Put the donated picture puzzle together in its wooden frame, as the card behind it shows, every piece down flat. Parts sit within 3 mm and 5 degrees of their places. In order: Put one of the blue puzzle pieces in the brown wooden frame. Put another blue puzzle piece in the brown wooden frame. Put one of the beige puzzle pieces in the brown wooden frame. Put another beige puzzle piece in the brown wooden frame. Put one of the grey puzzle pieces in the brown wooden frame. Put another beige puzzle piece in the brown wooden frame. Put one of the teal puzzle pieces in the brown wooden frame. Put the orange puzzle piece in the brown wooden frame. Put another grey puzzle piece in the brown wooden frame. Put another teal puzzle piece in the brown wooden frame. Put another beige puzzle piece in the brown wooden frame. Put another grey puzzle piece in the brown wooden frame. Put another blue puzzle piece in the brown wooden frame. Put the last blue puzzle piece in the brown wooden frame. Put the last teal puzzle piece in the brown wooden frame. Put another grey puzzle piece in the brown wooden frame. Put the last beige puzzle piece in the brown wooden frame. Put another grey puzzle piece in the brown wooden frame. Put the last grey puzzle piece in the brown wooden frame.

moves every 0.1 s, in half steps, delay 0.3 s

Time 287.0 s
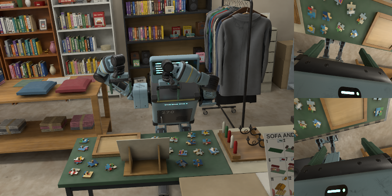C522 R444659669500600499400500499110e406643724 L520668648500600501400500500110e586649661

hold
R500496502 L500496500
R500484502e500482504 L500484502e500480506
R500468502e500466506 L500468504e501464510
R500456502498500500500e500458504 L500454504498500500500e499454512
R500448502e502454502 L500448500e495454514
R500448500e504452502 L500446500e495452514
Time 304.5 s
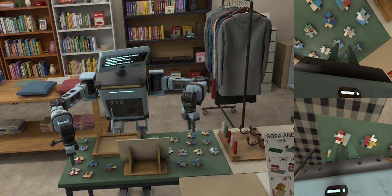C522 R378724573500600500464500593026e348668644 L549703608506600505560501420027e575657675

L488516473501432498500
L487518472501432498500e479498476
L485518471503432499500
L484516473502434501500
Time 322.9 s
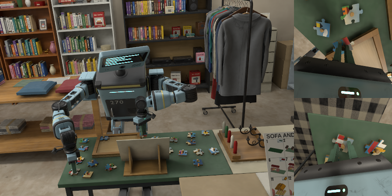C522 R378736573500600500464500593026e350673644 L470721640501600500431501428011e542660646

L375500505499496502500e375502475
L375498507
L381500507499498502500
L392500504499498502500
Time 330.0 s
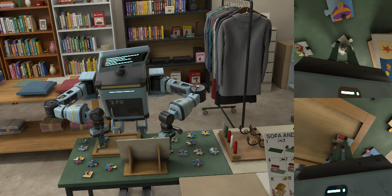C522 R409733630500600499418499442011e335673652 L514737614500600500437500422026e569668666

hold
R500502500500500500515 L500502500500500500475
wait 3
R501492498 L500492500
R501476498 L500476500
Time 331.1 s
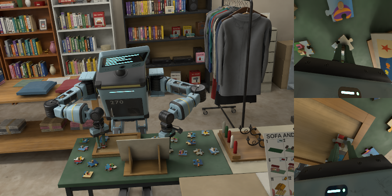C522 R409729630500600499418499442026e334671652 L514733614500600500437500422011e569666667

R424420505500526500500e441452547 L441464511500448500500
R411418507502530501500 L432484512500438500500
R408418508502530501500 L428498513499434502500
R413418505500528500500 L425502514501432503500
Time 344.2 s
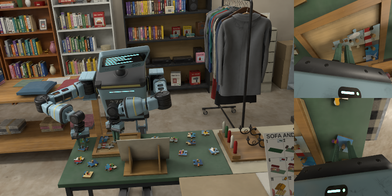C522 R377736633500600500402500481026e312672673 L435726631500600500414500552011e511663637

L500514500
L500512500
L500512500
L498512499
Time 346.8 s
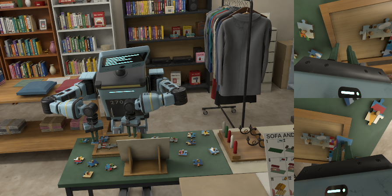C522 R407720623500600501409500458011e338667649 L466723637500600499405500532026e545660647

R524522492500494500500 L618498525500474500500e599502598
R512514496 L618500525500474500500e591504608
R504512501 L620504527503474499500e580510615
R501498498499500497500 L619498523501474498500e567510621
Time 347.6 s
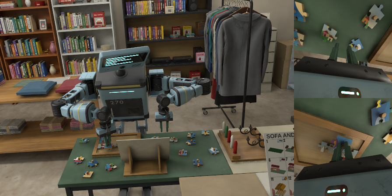C522 R422725618500600500415500448011e349669644 L514722648500600500400500495026e581662686

L603500521500478500500
L587502518501482498500
L567506513501486498500
L545510510501490498500
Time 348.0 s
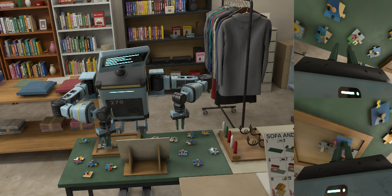C522 R421725618500600500415500448011e349669644 L543722654499600500403499474026e589665718

L526510505501494498500
L512506502
hold
hold
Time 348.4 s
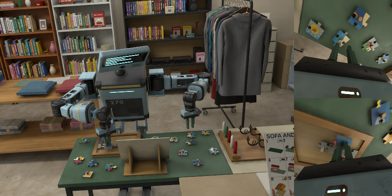C522 R421725618500600500415500448011e349669644 L556724657500600500406500465026e588665726

hold
R500508500500502500500 L500518500
R502518501500506500500 L500538500
R502522501 L500544500
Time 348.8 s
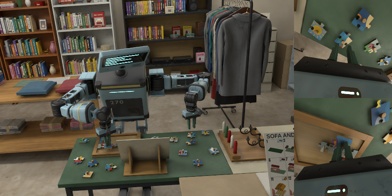C522 R421725618500600500415500448011e349669644 L557724657500600500406500465026e588665726

R500518500 L501540498
R500514500e500502500 L500534500e501508498
R500512500e500504500 L500524500
R500510500e502510501 L500514500
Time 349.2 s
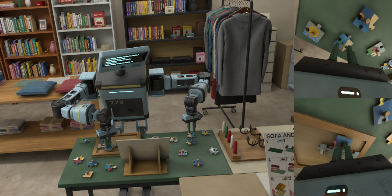C522 R422729618500600500413500450011e349671644 L557733657500600501406501465026e589665725

R500512500e499510502 L499510502
R500510500500498500500 L500504500
R500508500
hold
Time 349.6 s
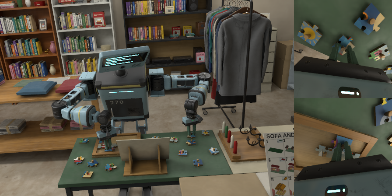C522 R422732618500600500413500450011e349673644 L557737657500600500406500465026e589666725

hold
R500502500500500500515 L500500500500500500474
hold
hold
R498502499
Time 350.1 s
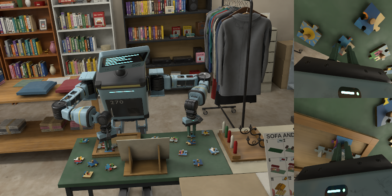C522 R422733618500600500414500449014e349673644 L557737657500600500406500465023e589666725

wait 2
R498492499 L500492500
R498476499 L500476500
R493458495500502500500 L490458499498496499500
R478446490500508500500 L475446498500490500500
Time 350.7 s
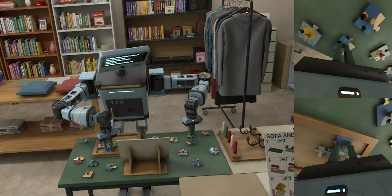C522 R422733618500600500414500449026e349673644 L557737657500600500406500465011e589666725

R456454480500516500500 L451444493500480500500
R432478472500524500500 L422450492500470500500
R410496462500532500500 L398466489500462500500
R393502454500536500500 L377484488501456503500
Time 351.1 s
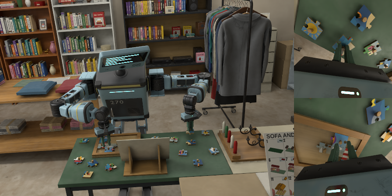C522 R417722616500600500411500455026e345668645 L551726656500600500410500457011e589665723

R391502453500538500500 L369496488501450503500
R398502458500536500500 L369500488499448502500e464482362
R415502464500530500500 L369502488499448502500e448478359
R435506473499522502500e477494517 L369500488499448502500e429482358
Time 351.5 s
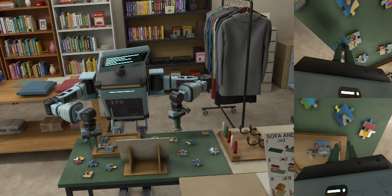C522 R395722607500600500402500479026e333668652 L526721654501600500428501431011e586664701

R457508483499514502500 L368500489501450503500e413490363
R474508489500508500500 L369500488501448503500e400494374
R487508495500504500500 L369502486499448502500e389494387
L367500485499448502500e378492400
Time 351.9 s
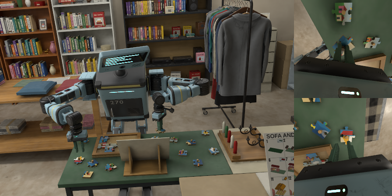C522 R380723600500600500400500497026e327667656 L497721651501600500459500409011e571660670

L367500487499448502500
L367500487500448500500
L369500486500450500500
L369500486499450502500e367498462
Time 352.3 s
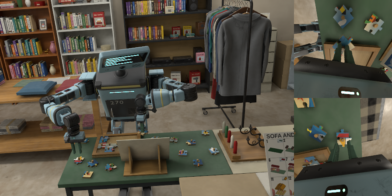C522 R378724600500600500400500499026e327668657 L468721648500600500496500400011e545659647

L376500486497450501500
L386500487497454501500
L404506489499462502500
L427516489499472502500
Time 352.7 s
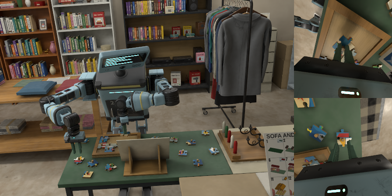C522 R378723600500600500400500498026e327668657 L440721645501600500533500406011e516659638

L452522492499480502500
L474520495499488502500
L489514496
L496508499
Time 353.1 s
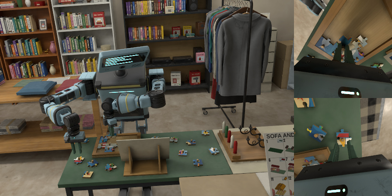C522 R378724600500600500400500498026e327668657 L423724644500600500554500416011e499661637

hold
hold
hold
R500518500 L501508498
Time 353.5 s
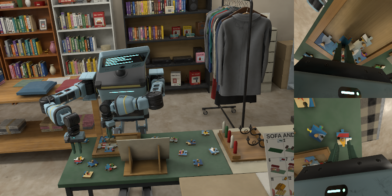C522 R379724600500600500400500498026e327668657 L422726643500600500555500417011e498663637

R500536500 L501518498
R500546500 L501520498
R500542500 L500516500
R500534500 L502514501
R500524500 L502512501
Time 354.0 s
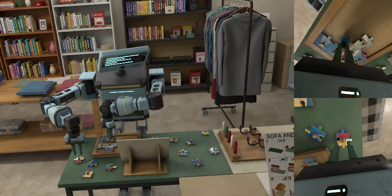C522 R379728600500600500400500498026e327670657 L422728643500600500555500417011e498664637

R500516500 L500512500
R500508500 L498512499
R500504500 L498510499
L500506500
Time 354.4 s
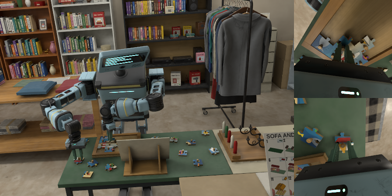C522 R378735600500600500400500498026e327673657 L422731643500600500555500417011e498666637

L500504500
hold
hold
R500502500500500500474 L500500500500498500515
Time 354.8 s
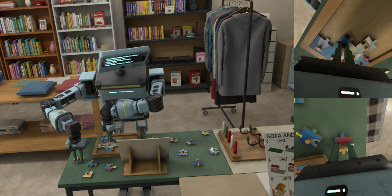C522 R378736600500600500400500498026e327673657 L422733643500600500555500417011e498667637

hold
hold
hold
hold
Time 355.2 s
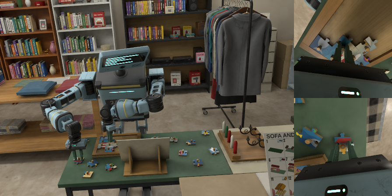C522 R378736600500600500400500498026e327673657 L422733643500600500556500417016e498667637

hold
R499492502 L500492500
R499476502 L500474500
R504456501500506500500 L508458496500504500500
R509446505500514500500 L522448491500512500500
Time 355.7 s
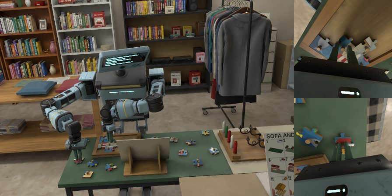C522 R379736600500600500400500498011e327673657 L422733643500600500556500417026e498667637

R517444512500526500500 L548458483500524500500
R527450520502538501500 L574478475500536500500e574482501
R535464527502552501500e506480494 L599496467501548498500e595488506
R540482531500562500500e509488493 L613500461501556498500
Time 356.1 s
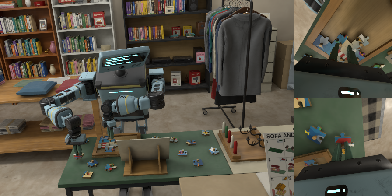C522 R380725601500600499400500509011e327669657 L427723641500600500548500412026e504661637

R545496535500566500500e509498493 L621500458500560500500
R545502535500568500500e512502491 L625500459500562500500
R545500535500570500500e512500491 L625500457499564497500
R545500535500568500500 L623500457499564497500
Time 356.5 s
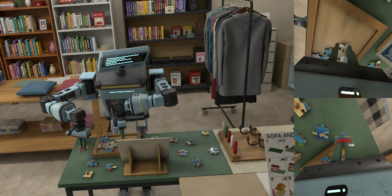C522 R389720608500600500414500551011e328667655 L451722633500600500510500400026e527660640

R545500535502568501500 L625502459501562498500
R543500534500568500500 L625500459501562498500
R545500535500570500500 L625500457501564498500
R543500534500570500500 L623500457501564498500
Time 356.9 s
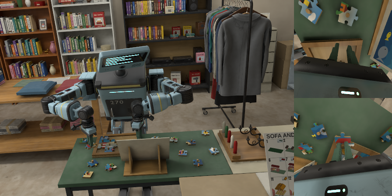C522 R399720615499600500450500587011e332667653 L478722624500600500464500407026e550660650

R543500534500568500500 L623500457500562500500e557498554
R543500534500568500500e524498485 L625500457500562500500e550496551
R545500535500568500500e527496484 L620500460499560497500e539500546
R545500535500568500500e529500485 L611500463499556497500
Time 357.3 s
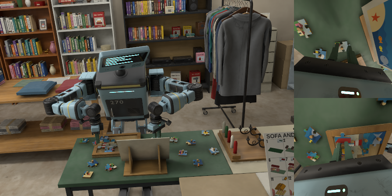C522 R408720623500600500499500600011e336668650 L505722615500600500425500434026e565661663

R545500535502568501500e531502483 L590502468501548498500
R545500535502570501500 L570506476501536498500
R543500534500570500500 L546510484501524498500
R543500534500570500500 L527508490498514499500
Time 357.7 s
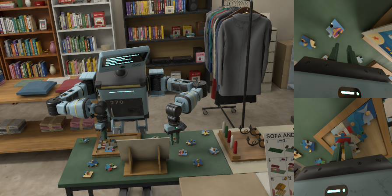C522 R418720631500600500548500587011e343668647 L529722607500600500405500469026e572661671

R541500534500566500500 L510506495498506499500
R538500530500560500500
R534504525500550500500
R525514519500538500500 L500500500
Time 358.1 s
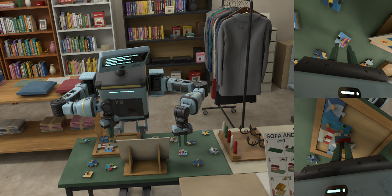C522 R427720638500600500585500552011e351669643 L536724605500600500402500481026e573663672

R516522514500526500500
R510522508500514500500
R503516503500508500500
hold
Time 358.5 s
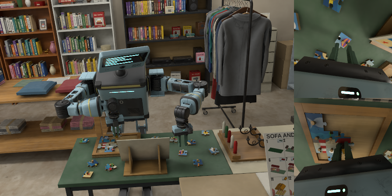C522 R433723642500600500597500525011e356671642 L536724605500600500402500481026e573663672

R500502500
hold
hold
R500510500500498500500 L500518500
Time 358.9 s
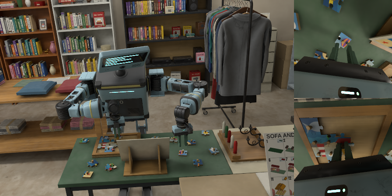C522 R434725643500600500598500521011e357673642 L536724605500600500402500481026e573663672

R500520500500496500500 L500536500
R500522500 L500544500
R500518500e502502501 L500542500
R500514500 L499534502500502500500
R500512500 L499524502
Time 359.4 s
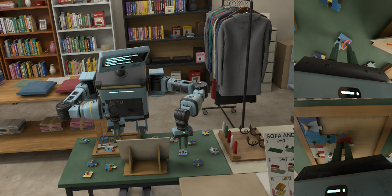C522 R434729643500600500597500523011e357674642 L536730605500600500402500481026e573665672

R499512502 L500516500
R500512500 L500510500
R501510498
R500506500500502500500
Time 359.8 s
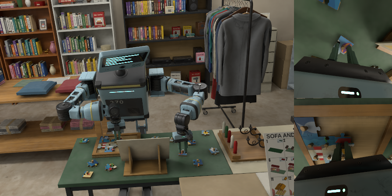C522 R434731643500600500597500523011e357675642 L536736605500600500402500481026e572667671

R500504500
R500502500
hold
hold
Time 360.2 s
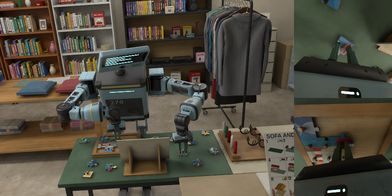C522 R434733643500600500598500522011e357676642 L536737605500600500402500481026e572667671

R500502500500500500515 L500500500500500500475
hold
hold
hold
R500492500 L501492498
